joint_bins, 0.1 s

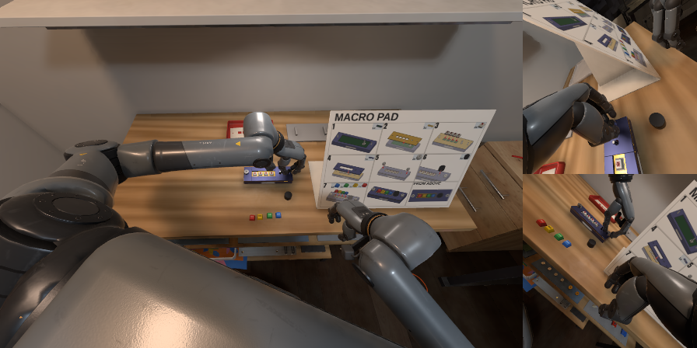R joints -5 45 -42 143 13 -75 28, 370 -100 53, -5 -3 -100, 85 52 -6, 31, tips 17 23 123, 26 71 125, 6 71 125, -13 40 67. L joints 32 56 -53 119 49 -52 14, 510 82 46, -1 0 -100, -63 78 1, 15, tips 17 -31 123, 25 -63 125, 6 -62 124, -13 -42 61. Torso joints 633. Head 22 56. Camera 116 27 596, 52 21 -83, 37 -93 0

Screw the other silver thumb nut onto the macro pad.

128 128 128 128 128 128 128 83 128 128 128 128 128 128 128 128 128 128 128 128 120 117 129 129 97 109 165 39 128 128 128 128 128 128 128 128 128 128 128 129 128 128 128
